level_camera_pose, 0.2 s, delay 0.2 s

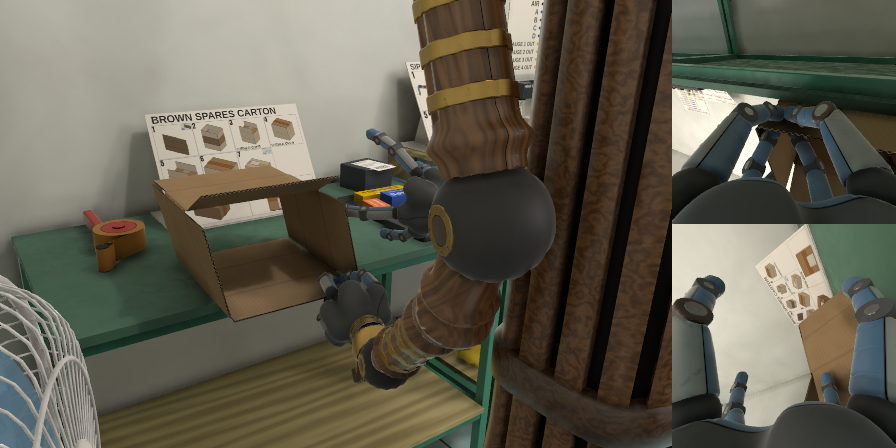R 93 320 1133, -61 -3 79, -77 23 -59, 195, tips 0 -110 179, 110 0 179, 0 111 178, -110 0 179. L 11 495 1032, -25 3 97, -68 71 -20, 6, tips 0 13 177, 12 1 177, -1 -12 177, -13 -1 177. Base. Camera 1296, 0 33 94, 100 -1 0
R523580533439497579423523441195t500500500i500500500m500500500r500500500 L503624508475503597432571480006t500500500i500500500m500500500r500500500 B500500500

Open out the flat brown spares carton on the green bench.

R509576525434494575434553446195m501503499 L503624508475503597432571480000t500497498i494496496m503507496r507502496
